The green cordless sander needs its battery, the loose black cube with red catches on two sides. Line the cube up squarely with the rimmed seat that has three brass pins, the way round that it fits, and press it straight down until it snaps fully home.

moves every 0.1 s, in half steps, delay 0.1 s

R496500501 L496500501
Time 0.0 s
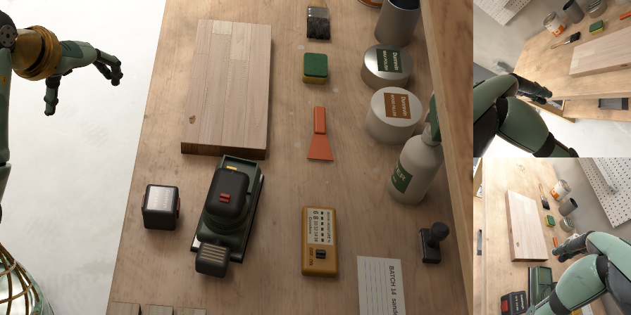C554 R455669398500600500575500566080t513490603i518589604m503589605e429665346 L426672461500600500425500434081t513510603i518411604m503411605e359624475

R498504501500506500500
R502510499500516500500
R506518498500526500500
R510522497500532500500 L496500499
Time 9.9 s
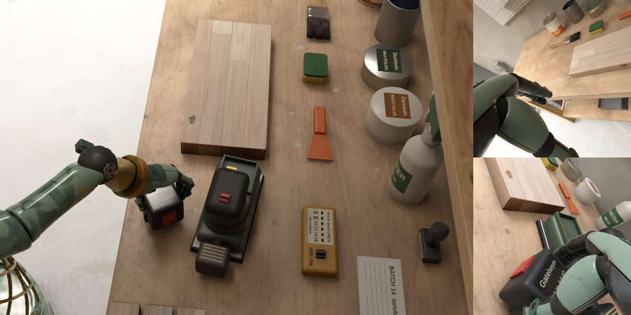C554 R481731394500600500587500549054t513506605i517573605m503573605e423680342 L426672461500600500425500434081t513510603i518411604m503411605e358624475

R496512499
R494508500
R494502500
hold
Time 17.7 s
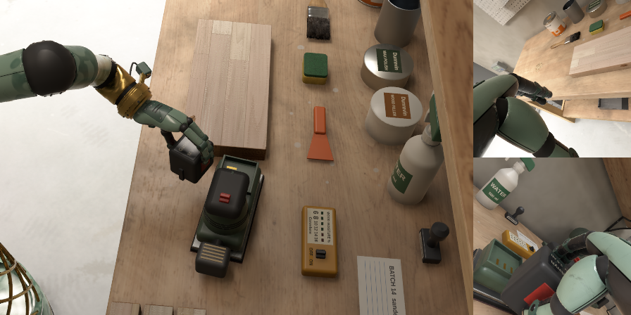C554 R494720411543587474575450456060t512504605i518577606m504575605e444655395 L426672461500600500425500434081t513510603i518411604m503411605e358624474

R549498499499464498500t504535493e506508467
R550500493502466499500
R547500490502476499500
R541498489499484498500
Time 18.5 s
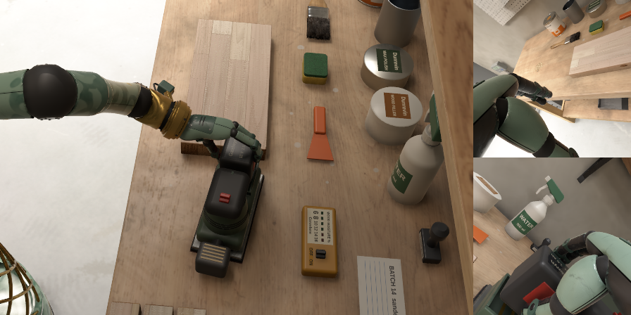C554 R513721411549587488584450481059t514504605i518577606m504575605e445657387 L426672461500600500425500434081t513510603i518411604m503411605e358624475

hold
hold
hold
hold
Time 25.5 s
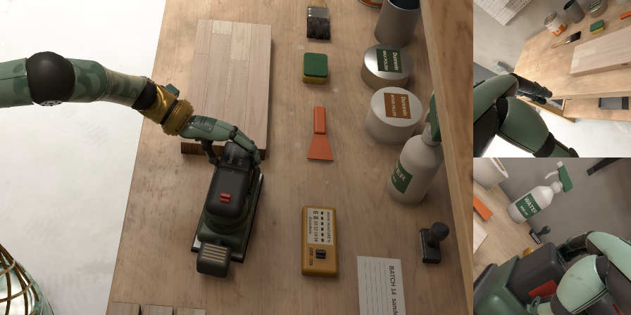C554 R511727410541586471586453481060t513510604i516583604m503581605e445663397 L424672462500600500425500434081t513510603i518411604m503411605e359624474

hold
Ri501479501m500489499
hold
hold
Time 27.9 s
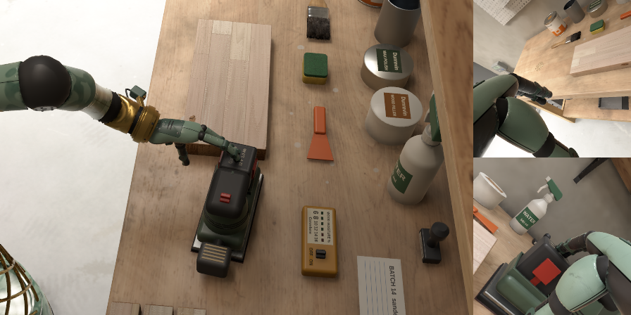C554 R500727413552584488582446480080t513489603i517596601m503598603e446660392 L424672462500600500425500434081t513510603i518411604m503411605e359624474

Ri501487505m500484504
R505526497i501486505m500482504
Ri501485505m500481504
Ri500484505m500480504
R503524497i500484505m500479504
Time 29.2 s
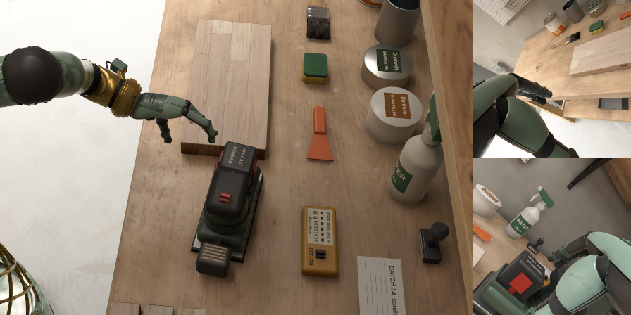C554 R491712414549586489584450480078t513489603i518579607m504581607e443648385 L425672461500600500425500434081t513510603i518411604m503411605e358624475

R457482509m500506499
R474490505
R486494502
hold
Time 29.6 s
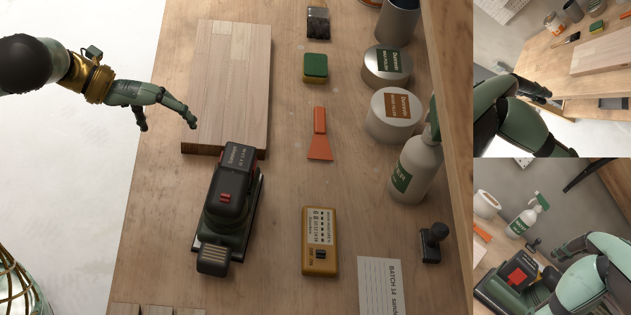C554 R483708416549587488584450480080t513489603i518585606m504589605e441644386 L426672461500600500425500434081t513510603i518411604m503411605e359624474

hold
hold
hold
hold
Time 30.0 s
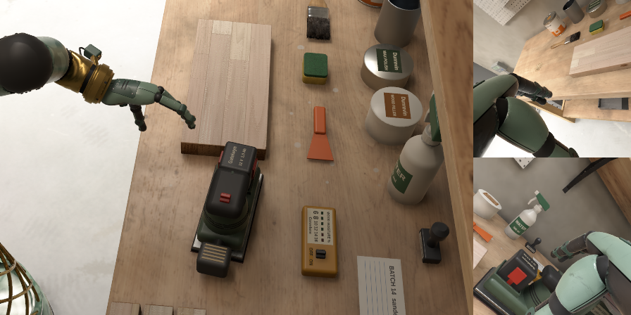C554 R482707416548587488584450480080t513489603i518585606m504589605e441643386 L426672461500600500425500434081t513510603i518411604m503411605e358624474

hold
hold
hold
R496500501
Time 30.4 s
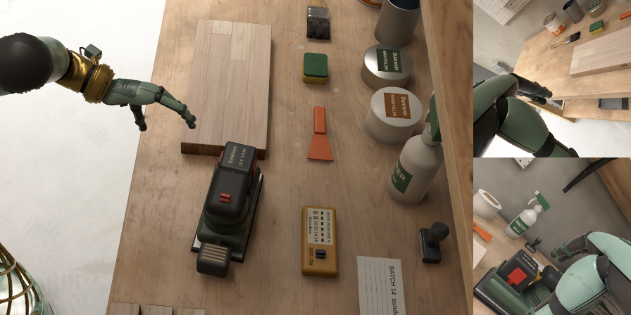C554 R482708416548587488584450480080t513489603i518585606m504589605e441643386 L426672461500600500425500434081t513510603i518411604m503411605e359624474

hold
hold
hold
hold
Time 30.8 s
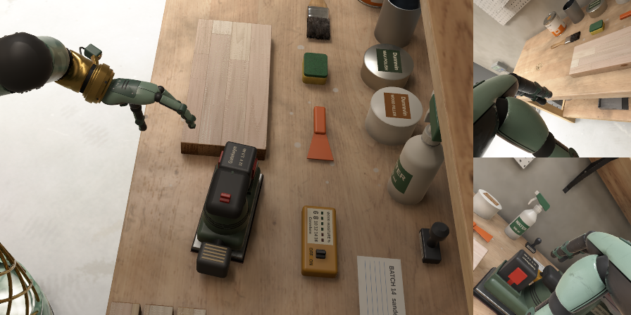C554 R482708416548587488584450480080t513489603i518585606m504589605e441643386 L426672461500600500425500434081t513510603i518411604m503411605e359624474

hold
hold
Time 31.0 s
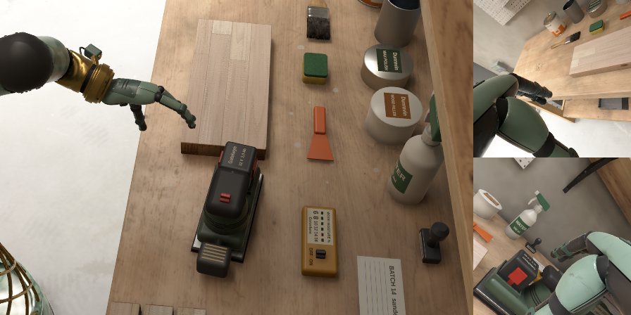C554 R482708416548587488584450480080t513489603i518585606m504589605e441643386 L426672461500600500425500434081t513510603i518411604m503411605e359624474

hold
hold
hold
hold
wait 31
done
